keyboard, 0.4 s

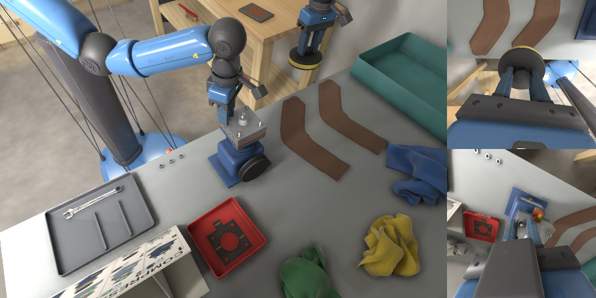R 6 512 462, 0 100 0, 43 0 90, 23. L 264 482 717, 0 100 0, -93 0 -37, 36. Base. Camera 1589, 0 82 57, 100 0 0

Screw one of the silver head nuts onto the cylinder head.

R> x23 L> x36
